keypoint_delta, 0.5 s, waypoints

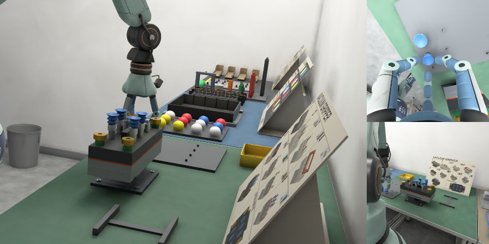R -100 331 1233, 0 100 0, 46 0 -89, 35, tips 0 -26 146, 22 13 147, -22 13 147. Base. Camera 401, 3 24 97, 99 -10 0

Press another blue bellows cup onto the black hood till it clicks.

R500530499506500487493500513t500509500i492495500m506496500
